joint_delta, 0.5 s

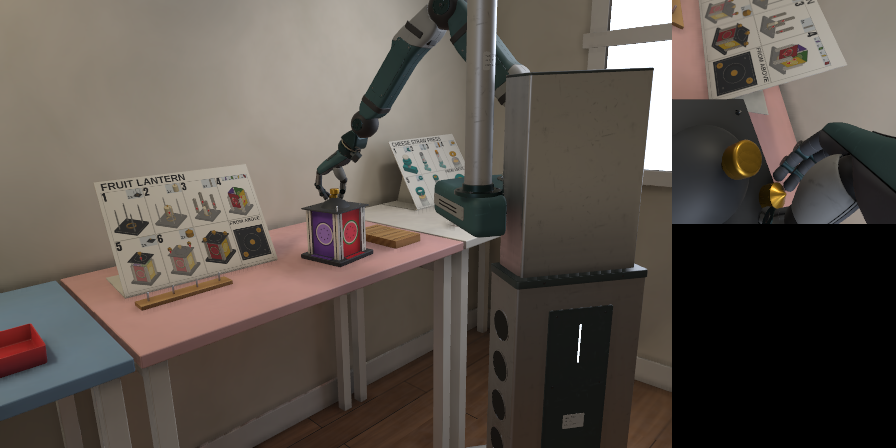R joints -45 29 114 -2 -24, 454 396 168, 23 -12 -97, 44 90 0, 29, tips 15 25 124, 21 69 125, 4 69 125. Torso joints 691. Base. Camera -990 573 437, 96 -12 -24, -14 -99 -4

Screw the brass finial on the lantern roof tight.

R500502500493501488t501505500i500493500m500493500 B500500500
